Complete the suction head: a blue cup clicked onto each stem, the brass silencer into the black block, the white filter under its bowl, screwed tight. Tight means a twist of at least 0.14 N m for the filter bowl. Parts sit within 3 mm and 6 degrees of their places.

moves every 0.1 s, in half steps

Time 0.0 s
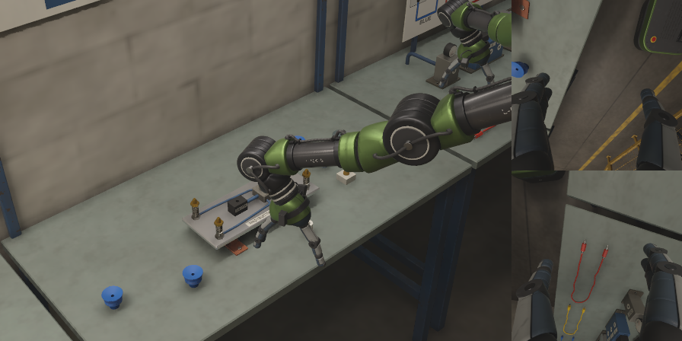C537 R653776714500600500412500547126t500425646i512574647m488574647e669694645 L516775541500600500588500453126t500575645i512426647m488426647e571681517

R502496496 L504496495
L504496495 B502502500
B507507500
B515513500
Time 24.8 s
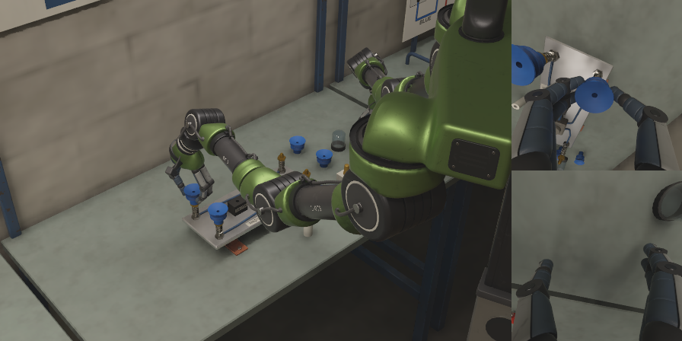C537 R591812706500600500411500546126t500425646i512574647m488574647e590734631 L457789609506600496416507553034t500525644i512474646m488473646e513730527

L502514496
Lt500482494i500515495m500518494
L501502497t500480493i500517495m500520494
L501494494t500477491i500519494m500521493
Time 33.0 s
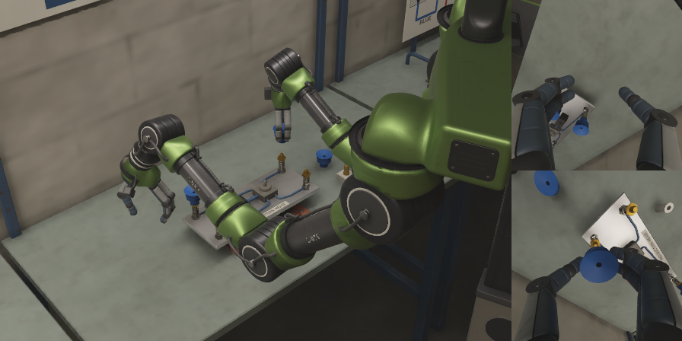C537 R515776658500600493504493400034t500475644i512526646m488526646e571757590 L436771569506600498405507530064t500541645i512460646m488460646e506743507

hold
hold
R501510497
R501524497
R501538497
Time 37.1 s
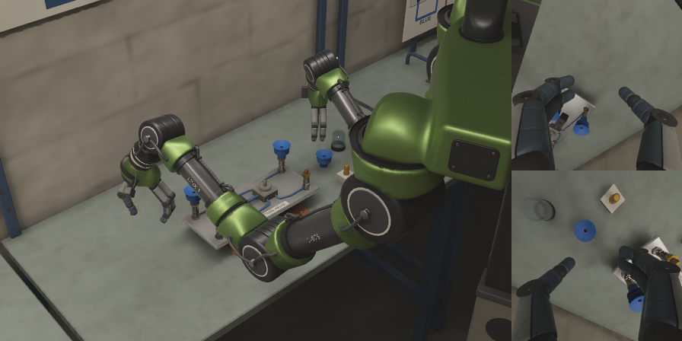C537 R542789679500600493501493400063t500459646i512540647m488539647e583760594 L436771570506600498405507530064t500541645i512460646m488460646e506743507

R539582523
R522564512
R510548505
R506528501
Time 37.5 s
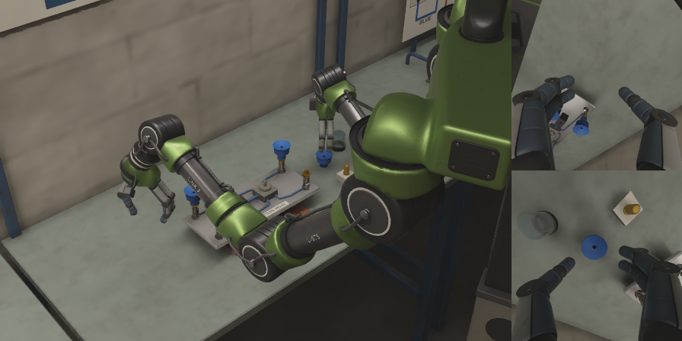C537 R546799682500600493499493400063t500459646i512540647m488539647e586761592 L436771569506600498405507530064t500541645i512460646m488460646e506743507

hold
hold
hold
R501498497
hold
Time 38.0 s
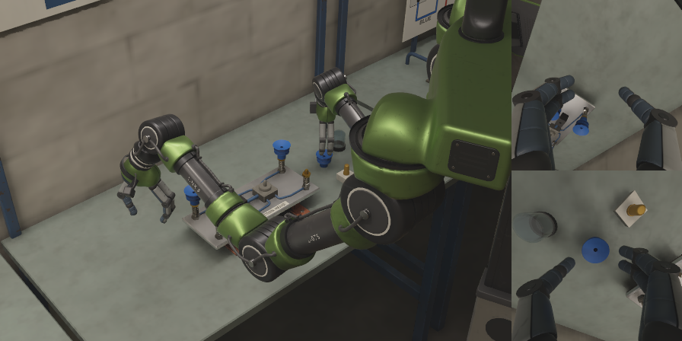C537 R547802682499600494499494400063t500459646i512540647m488539647e586761592 L436771569506600498405507530064t500541645i512460646m488460646e506743507

R501500497
R500516500
R500534500
R501548502
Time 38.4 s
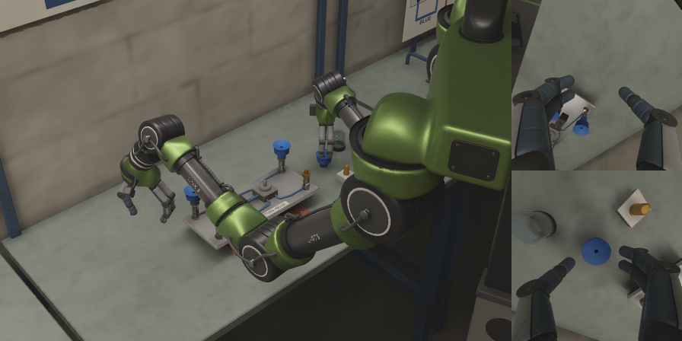C537 R546805682500600494499494400063t500459646i512540647m488539647e586761592 L436771569506600498405507530064t500541645i512460646m488460646e506743507

R502554499
R502550499
R501540497t500504500i500496500m500496500
R502526496t500512500i500488500m500488500
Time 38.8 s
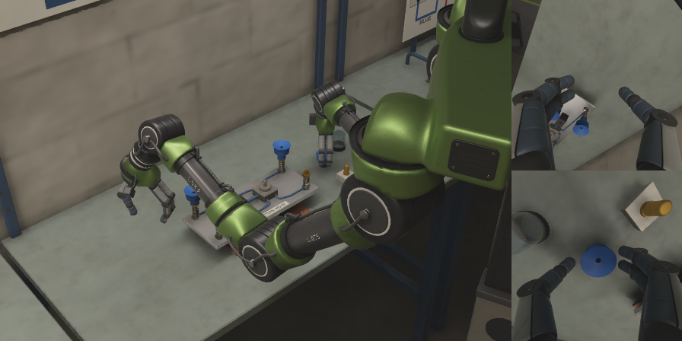C537 R546813683499600494499494400059t500461646i512538647m488538647e586761591 L436771569506600498405507530064t500541645i512460646m488460646e506743507

R501514497t500512500i500488500m500488500
Rt500512500i500488500m500488500
Rt500505500i500496500m500496500
Rt500507498i500495499m500495499
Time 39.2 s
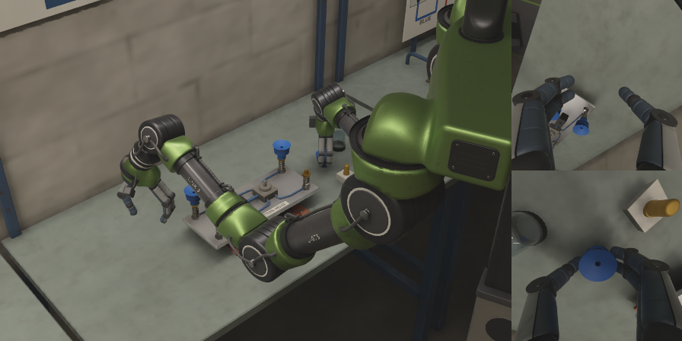C537 R546814683500600494499494400038t500472646i512528647m488527647e586761591 L436771569506600498405507530064t500541645i512460646m488460646e506743507

Rt500517494i500487496m500487496
Rt500526489i500479493m500479493
Rt500525489i500479493m500479493
Rt500525490i500478493m500477493
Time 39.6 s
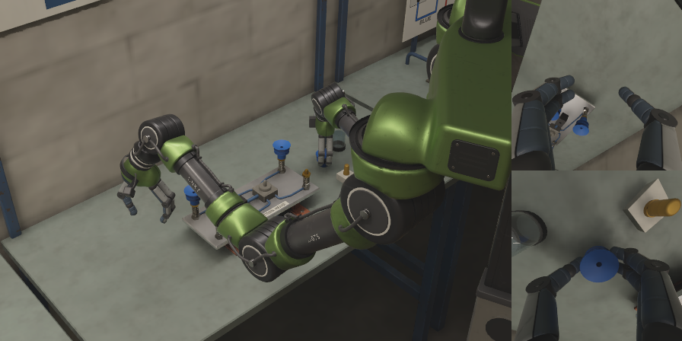C537 R546814683499600494499494400034t500475644i512527646m488526646e586761591 L436771569506600498405507530064t500541645i512460646m488460646e506743507

Ri500477493
R502496496
R500480493500498500500
R499462487
R489440469500494500500
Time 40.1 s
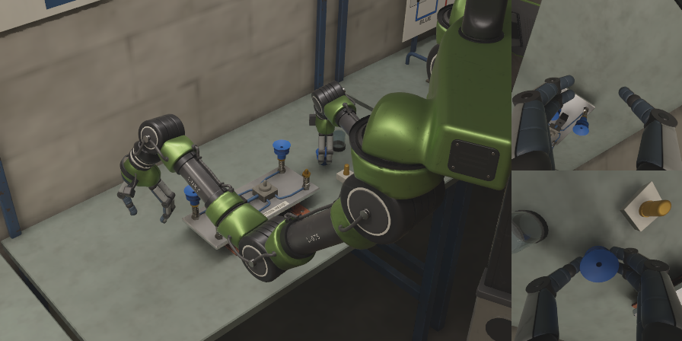C537 R546811682499600494500494400034t500475644i512527646m488526646e587762591 L436771570506600498405507530064t500541645i512460646m488460646e506743507

R482424447499490498500
R474412426500486500500
R468404411500486500500
R465402401500484500500
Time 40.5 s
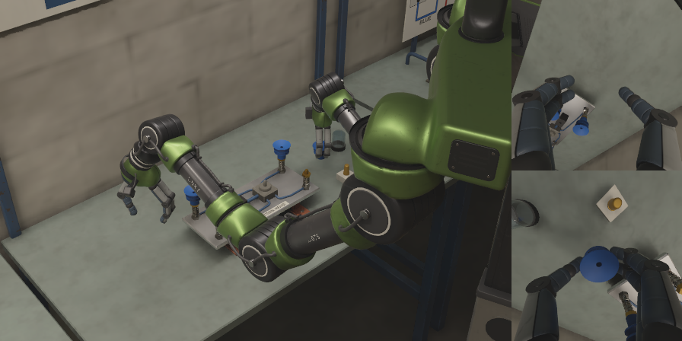C537 R542798671500600495507495400034t500475644i512527646m488526646e587763586 L436771569506600498405507530064t500541645i512460646m488460646e506743507

R464402397500484500500
R462406394497484499500
R462410394497484499500
R464418397497486499500
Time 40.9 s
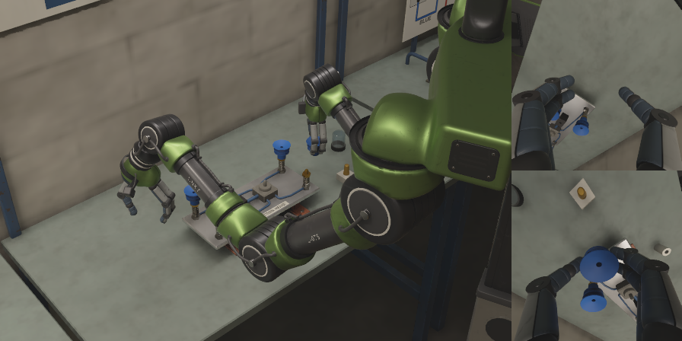C537 R537784656501600495515494401034t500475644i512527646m488526646e587765580 L436771569506600498405507530064t500541645i512460646m488460646e506743507

R467428405497486499500
R472442416500488500500
R475458428
R481476445500494500500
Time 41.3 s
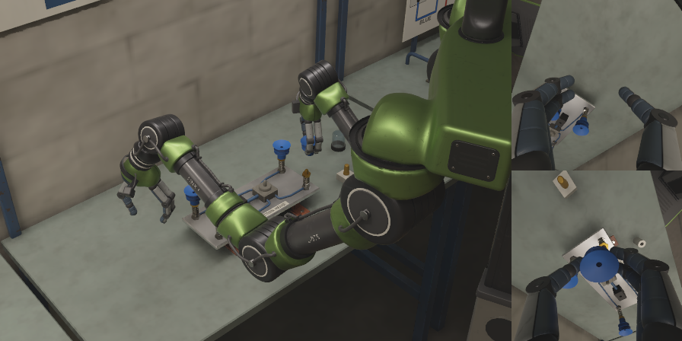C537 R532776643501600495521495402034t500475644i512526646m488526646e586765577 L436771569506600498405507530064t500541645i512460646m488460646e506743507

R487492461
hold
R497502488497500499500
hold
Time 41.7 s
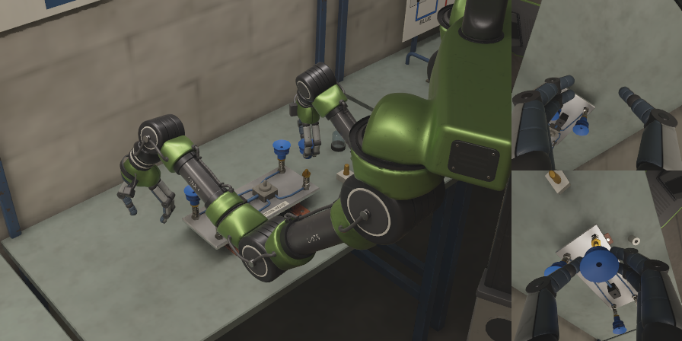C537 R531776639501600494522494403034t500475644i512526646m488526646e587766575 L436771569506600498405507530064t500541645i512460646m488460646e506743507

hold
R501498497
hold
R501500497
R502510499
R502524499498500501500t500524491i500477492m500477492
